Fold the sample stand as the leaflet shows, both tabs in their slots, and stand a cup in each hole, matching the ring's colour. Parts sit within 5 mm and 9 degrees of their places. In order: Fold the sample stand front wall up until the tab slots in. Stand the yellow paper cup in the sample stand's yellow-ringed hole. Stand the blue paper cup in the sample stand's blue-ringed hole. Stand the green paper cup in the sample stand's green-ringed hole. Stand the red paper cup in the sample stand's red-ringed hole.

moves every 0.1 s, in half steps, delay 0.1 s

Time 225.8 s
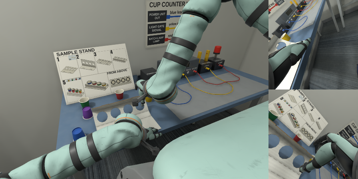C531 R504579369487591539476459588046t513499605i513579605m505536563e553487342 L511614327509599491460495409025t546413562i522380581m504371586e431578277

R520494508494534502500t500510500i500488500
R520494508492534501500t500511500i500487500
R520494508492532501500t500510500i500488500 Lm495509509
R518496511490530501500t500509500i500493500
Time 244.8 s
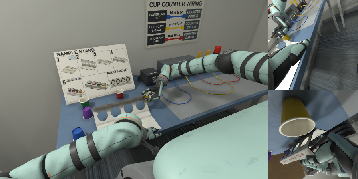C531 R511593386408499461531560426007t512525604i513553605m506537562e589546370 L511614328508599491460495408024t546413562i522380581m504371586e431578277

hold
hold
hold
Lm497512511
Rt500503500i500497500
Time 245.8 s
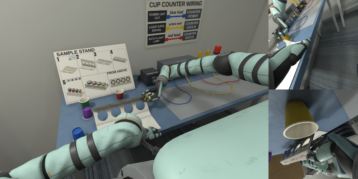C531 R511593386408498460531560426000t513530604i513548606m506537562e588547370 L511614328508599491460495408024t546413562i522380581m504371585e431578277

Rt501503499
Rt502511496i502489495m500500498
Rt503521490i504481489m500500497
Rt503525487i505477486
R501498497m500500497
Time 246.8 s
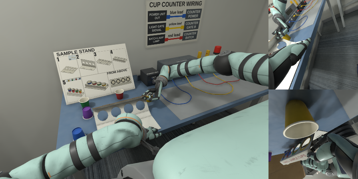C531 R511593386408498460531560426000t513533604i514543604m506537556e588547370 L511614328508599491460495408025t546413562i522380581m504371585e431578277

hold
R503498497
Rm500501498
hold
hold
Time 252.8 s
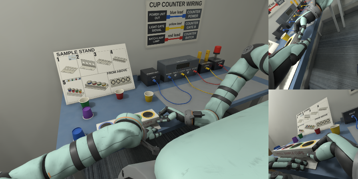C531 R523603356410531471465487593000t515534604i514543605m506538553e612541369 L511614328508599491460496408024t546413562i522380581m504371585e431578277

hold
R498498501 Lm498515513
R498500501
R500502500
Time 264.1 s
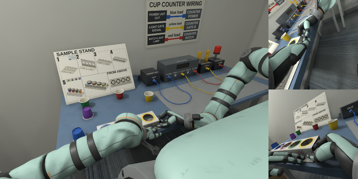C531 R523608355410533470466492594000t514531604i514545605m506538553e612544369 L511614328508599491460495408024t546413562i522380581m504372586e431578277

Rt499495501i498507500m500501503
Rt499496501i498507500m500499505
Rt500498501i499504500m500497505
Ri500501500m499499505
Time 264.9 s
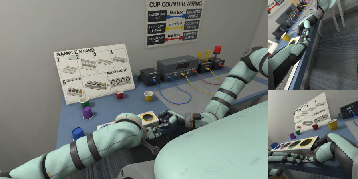C531 R524608356410533470466492594006t513526605i513553605m505536561e612544369 L511614328508599491460495408024t546413562i522380581m504372586e431578277

R521494506
R521496506
R516496505 Lm498515513
R510496505
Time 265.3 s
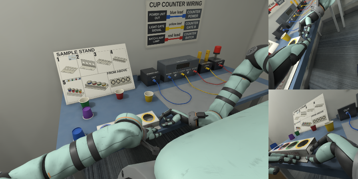C531 R529608357410533470466492594005t513526605i513552605m505536562e616542368 L511614328508599491460495408025t546413562i522380581m504371586e431578277

R505496503
Lm498512511
hold
hold
R500490500t500495500i500506500 L500504500
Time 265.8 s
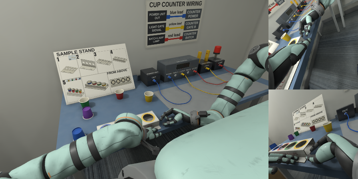C531 R530607358410533470466492594005t513526605i513552605m505536562e618541368 L511614328508599491460496408024t546413562i522380581m504371586e431578277

R503482503t500497500i500503500 L501500502
R506474504t500493500i500507500 L501498502
R507470508t500498500i500502500 L500496500m499511509
R508468510t500493500i500507500e527480491 L499486496m499510509
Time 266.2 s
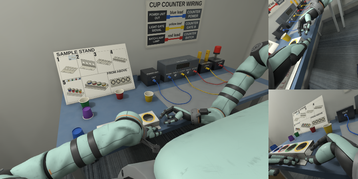C531 R531604359410533470466492594011t513522605i513556605m505536562e619538367 L511613328508599491460495408023t546413562i522380581m503374589e431577278

R509470514t500489500i500510500e536484488 L496476493
R510472518497500499500t500484500i500515500e526482489 L485462492m499507505
R511474521t500482500i500517500 L473448496m500496497
R510474524497498499500t500483500i500518500 L470444499m501491492
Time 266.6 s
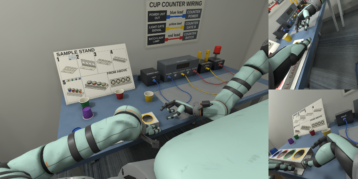C531 R533598362411533470466493594028t513511605i513567605m505536562e625533365 L510608328508599488460492409018t546413562i522380581m502384597e429573280

R510476524497498499500t500484498i500514499 L469448502
R510476522497498499500i500509498 L460458507501494502500m501494494
R510476522497498499500 L452470508502486506500m500495495
R510476522497500499500 L446476508503482508500
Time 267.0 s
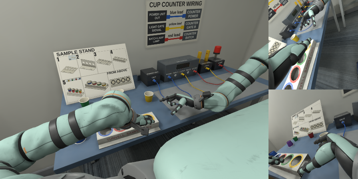C531 R535593368411534468465496593057t513492604i513587605m505536562e629527363 L502597329507599489462492408023t547413562i522380581m503374589e423563279

R510478524497500497500e521492487 L444478510504482507500
R510478522t500499500 L444478510504482507500
R511476521499498498500 L445476512503482508500
R510476522497498499500 L445476512503482508500
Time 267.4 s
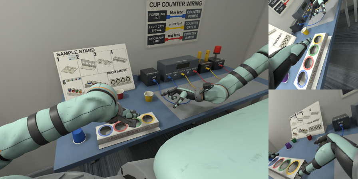C531 R537589373412535467464498593059t512490603i513586605m505536562e633524361 L490592332504600492475493403025t546413562i522380581m503371586e418555273

R508476523 L445476512504482507500
R508480518497500499500 L455482509504486507500
R506484511 L470486504504490505500
R503490503 L485492501
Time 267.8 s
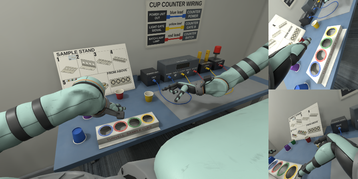C531 R539584378413535465463501593059t512489603i513586605m505536562e636520359 L478588335500600495488495401025t546413562i522380581m503371586e415549269

hold
hold
hold
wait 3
R501496496
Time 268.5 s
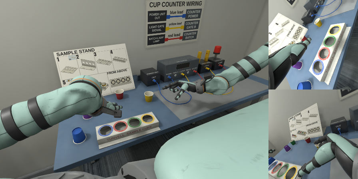C531 R540583379413535465463501593059t512489603i513586605m505536562e636520358 L476587335499600496490496401025t546413562i522380581m503371586e415548268

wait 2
R499498498
hold
Ri501503499m500501510
Ri503503499m499508526
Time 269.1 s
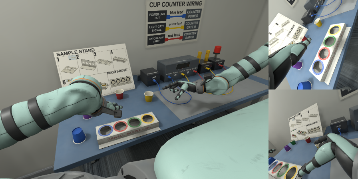C531 R539583379413535465463501593059t512489603i513586605m505536563e636520358 L476587335499600496490496401025t546413562i522380581m503371586e415548268

Ri504503499m498532539
Ri504503499m499550531
Rm500544515
Rm500522502
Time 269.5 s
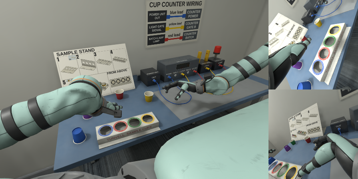C531 R539583379413535465463501593078t512489603i517586605m503573605e636520358 L476587335499600496490496401025t546413562i522380581m503371586e415548268

Rm500509500
Rm500504500
R499498498501498497500
R492502496502494493500
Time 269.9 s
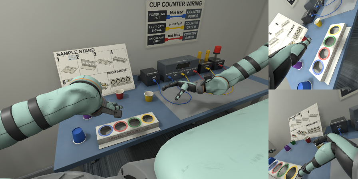C531 R539583379413535465463501593081t512489603i518586605m504589605e636520358 L476587335499600496490496401025t546413562i522380581m503371586e415548268

R480508496506488485500e481498513
R467514496511480477500e472502516
R458520501516474465500e463502521 Le503504501
R456520507521474457500e451496523
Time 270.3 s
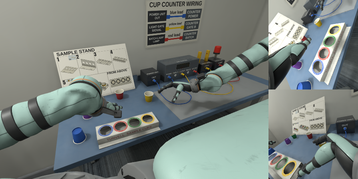C531 R534586379423549458452501588081t512489603i518586605m504589605e633520360 L476587335498600496490496401025t546413562i522380581m503371586e415548268

R457526517527474449500e443500524
R458510533535478446500e436490524
R461504547538486445500e434494522 L499498498
R465486560541494446500e434490518
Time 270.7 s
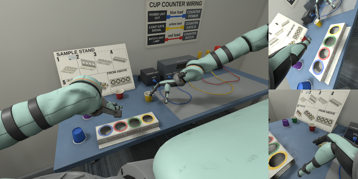C531 R525592384457581461438505578081t513489603i518586605m504589605e621519366 L476587335499600496490495401025t546413562i522380581m503371586e415549268

R468472561540500451500e431490515
R471460558538508457500e436492511
R476456548533512468500e446496508
R481456538528512476500e455496505
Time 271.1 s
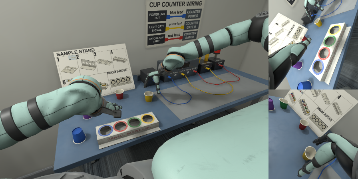C531 R519587398488599487441504581081t513489603i518586605m504589605e607517369 L476587335499600496490495401025t546413562i522380581m503371586e415549268

R487464525520510483500e461496503
R494476513513508489500e475494500
R499490504e490504501
R502496499e496504501
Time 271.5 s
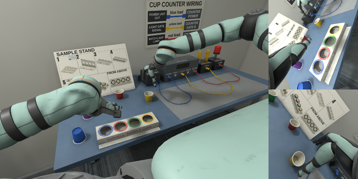C531 R516580404499600501447499585081t513489603i518586605m504589605e600515369 L476587335499600496490496401025t546413562i522380581m503371586e415549268

hold
hold
hold
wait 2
R504496499
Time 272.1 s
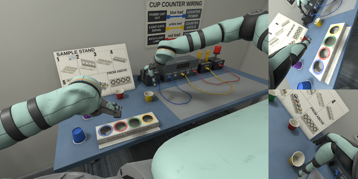C531 R516580404499600501447499585081t513489603i518586605m504589605e600515369 L476587335499600496490496401025t546413562i522380581m503371586e414549268

hold
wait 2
Lt506504502i500502503m500501501
Lt518523514i498511511m500506506
Lt515548529i497518516m500519514
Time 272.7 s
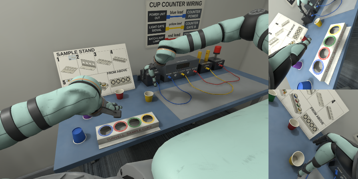C531 R517580404499600501447499585081t513489603i518586605m504589605e600515369 L476587335499600496490496401025t548413563i522380582m503371586e414549268

Lt491569538i496524517m500531517
Lt453577528i498517511m500530512
Lt455552515i499513507m500520506
Lt467528502i499508504m500510502
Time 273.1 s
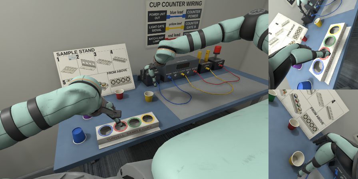C531 R517580404499600501447499585081t513489603i518586605m504589605e600515369 L476587335499600496490496401056t557467597i519400599m503396602e414549268

Lt486513497
Rt500501500i500503499m500499500 Lt493506498i500504501m500503500
R501502497 L492498501500496500500i500502501
R501506497t500502501i500501500m500497500 L477500501500492500500t498498501i500503501
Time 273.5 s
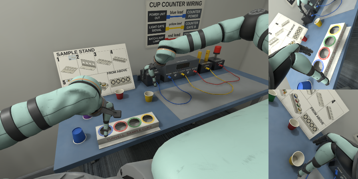C531 R517580404499600501447499585081t513490603i518586605m504589605e600515369 L476587335499600496490496401081t514509604i518411604m503411605e414549268

R501512497 L459504503501490502500i500504501
R503516497t500503501i500499500 L445506506503486501500t500492502i500507502m500502500
R504518499t500506501 L441506507502484499500t500497500i500503500m500504500
R502518499t500510502i500496501m500498500 L441506505502484499500t500496500i500503500m500505500
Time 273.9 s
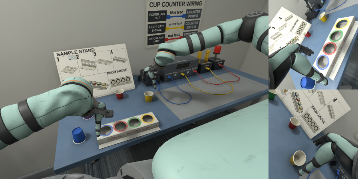C531 R517584404499600501447499585081t513492604i518586605m504587605e599517370 L467589336499600496498496400079t512506605i518416606m503412605e413547262

R502518499t500502500i500497500m500496500 L438504504503484501500t500497499i500502499m500505500
R504518499t500505501i500495501m500497500 L439504506503482501500t500497500i500503500m500505500
R504518499t500498499i500500499 L439506506503482501500t500496500i500503500m500505500
R502518499t500501500i500499500m500499500 L439506506503484501500t500495500i500504500m500505500
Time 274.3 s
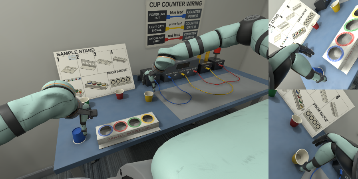C531 R517588404500600501447499585072t513498605i518582606m504583605e599519370 L453590338500600497511497401069t513501605i518420606m503418605e412545255

R502514499t500508501i500495501m500496500 L449504505503486501500t500496500m500505500
R502510499t500501500i500498500 L465502503503490501500t500498500i500500499m500501500
Rt500507500i500495500 L481500500t500490500i500506500m500504500
Rt500495499i500503499 Lt500499500i500501500m500501500
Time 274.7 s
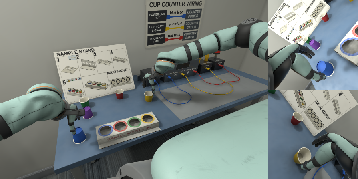C531 R517592404500600501447499585064t513503606i518578606m504580605e598522371 L442592340500600499521499402060t513496605i518424605m504424605e411543251

Rt500496499i500502499 Lt500501500i500501500m500502500
hold
hold
R501498497
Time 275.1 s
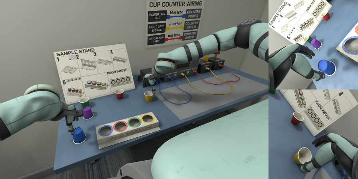C531 R517592404499600501447499585068t513499605i518580605m504580605e598522371 L441592340499600499522499402057t513495605i518426605m504426605e411543250

Rt500501500i500499500
R501500497 L502500499
R501504497m500499500 L504506499i500501500m500501500
R501510497 L504514499t500497500i500503500
R501514497t500501500i500499500m500498500 L503518501t500500499i500501500
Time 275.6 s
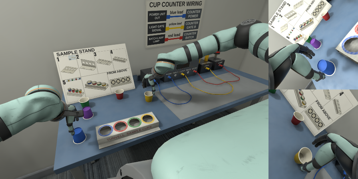C531 R517593404499600501447499585067t513500604i518579605m504579605e598522371 L441593340499600499522499402057t513495605i518426605m504426605e412544250

R499516498 L503520501t500498500i500502500m500501500
R499514498t500502500i500498500 L502520499m500502500
R499514498 L504520499t500499500
R499512498m500499500 L504520499
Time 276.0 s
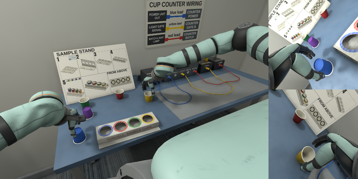C531 R516597404500600501447499585065t513501605i518578605m504578605e597525371 L441598340499600499522499402053t513494605i518428605m504427605e412547251

R499510498 L502516499
R501508497 L502510499
R501504497
hold
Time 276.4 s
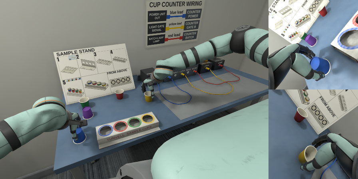C531 R516600404500600501447499585063t513502605i518577605m504577605e596527371 L442603340499600499521499402052t513493604i518429605m504428605e412550251

hold
Rt500502500i500497500m500498500 Lt500498500i500502500m500502500
Rt500505500i500493500m500495500 Lt500495500i500505500m500505500
Lt500495500i500505500m500505500
Rt500505500i500494500m500495500 Lt500495500i500505500m500505500
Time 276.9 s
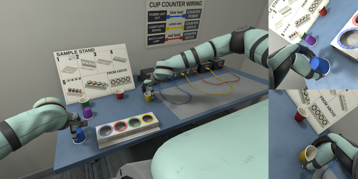C531 R516600404499600501447499585056t513504605i518572605m504574605e596527371 L442603340499600499522499402046t513490604i518432605m504431605e413550251

Rt500505500i500494500m500495500 Lt500496500i500505500m500505500
Ri500495500m500495500 Lt500496500i500505500m500505500
Rt500504500i500495500m500495500 Lt500496500i500505500m500505500
Rt500504500i500495500m500495500 Lt500501500i501500500m500505500
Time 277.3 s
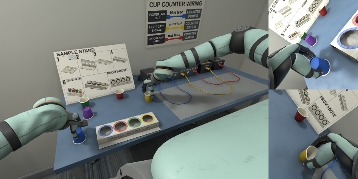C531 R516600404499600501447499585045t513509605i518566605m504568605e596527371 L442603340499600499522499402037t513486604i518437605m504437605e412550251

Rt500504500i500495500m500495500 Lt500501500i500501500m500501500
Rt500499500i500496500m499500500 Lt500495499i500503499
Rt500501500i500501500m500499500
Rt500506500i500499500 Li500502500
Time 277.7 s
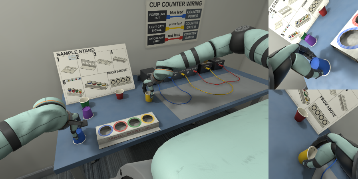C531 R516600404499600501447499585041t513510605i518562605m504565605e596527371 L442603340499600499522499402036t513487604i518438605m504438606e412550251

Li500502500m500502499
Ri500497500m500497500 Li500503500
Rm500496499
Ri500496499
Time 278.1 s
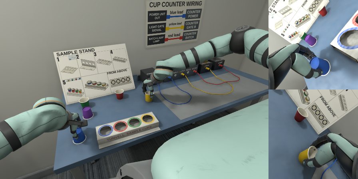C531 R516600404499600501447499585039t513512605i518562605m504565606e596527371 L442603340499600499522499402034t513485604i518439605m504439605e412550251

Rt500505499
hold
hold
hold
